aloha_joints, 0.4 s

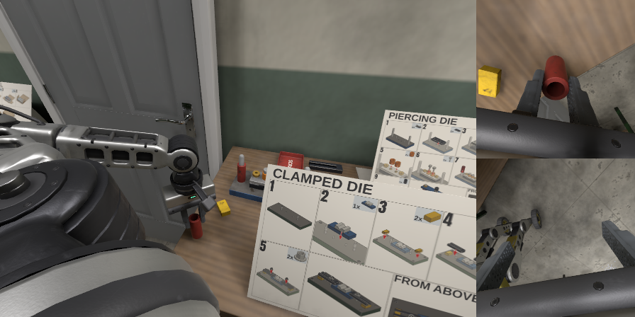R joints 101 -7 62 102 72 115 78, 305 -461 369, 0 0 -100, 0 -100 0, 110. L joints 96 112 -118 133 73 -76 -77, 218 408 79, -1 0 -100, -98 21 1, 29. Torso joints 481. Base. Head 52 36. Camera 94 69 521, 50 64 -58, 79 -62 0
[1.674, 1.946, -2.058, 2.325, 1.270, -1.322, -1.351, 0.27, 1.761, -0.119, 1.091, 1.784, 1.252, 2.008, 1.359, 1.00, 0.481, 0.000, 0.000, 0.000, 0.904, 0.621]

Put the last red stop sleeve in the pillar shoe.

[1.790, 1.797, -1.871, 2.283, 1.479, -1.543, -1.283, 0.00, 1.762, -0.117, 1.091, 1.781, 1.252, 2.008, 1.359, 1.00, 0.481, 0.000, 0.000, 0.000, 0.903, 0.621]
